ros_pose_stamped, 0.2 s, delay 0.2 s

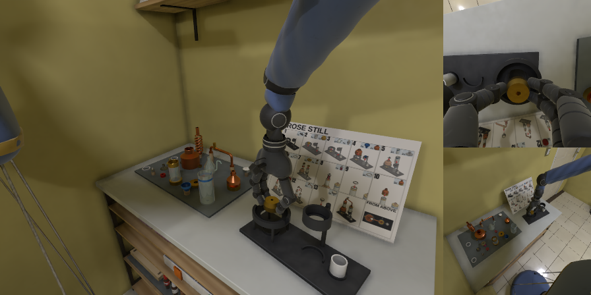R 615 -470 115, 2 1 -100, 26 96 2, 38, tips 0 -31 176, 15 29 177, -15 30 178. Base. Camera 102 -747 535, 68 62 -38, 65 -75 -5
pose: {position: {x: 0.6153, y: -0.4697, z: 0.1147}, orientation: {x: 0.134, y: 0.991, z: 0.009, w: 0.010}}
gripper: {position: 0.0383}
thumb: {thumb_x: 0.0000, thumb_y: -0.0312, thumb_z: 0.1764}
index: {index_x: 0.0152, index_y: 0.0292, index_z: 0.1774}
middle: {middle_x: -0.0152, middle_y: 0.0301, middle_z: 0.1782}
base: {forward: 0.0000, left: 0.0000, turn_left: 0.000}

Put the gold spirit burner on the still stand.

pose: {position: {x: 0.6147, y: -0.4691, z: 0.1110}, orientation: {x: 0.134, y: 0.991, z: 0.013, w: 0.011}}
gripper: {position: 0.0239}
thumb: {thumb_x: 0.0000, thumb_y: -0.0174, thumb_z: 0.1724}
index: {index_x: 0.0152, index_y: 0.0204, index_z: 0.1753}
middle: {middle_x: -0.0152, middle_y: 0.0189, middle_z: 0.1756}
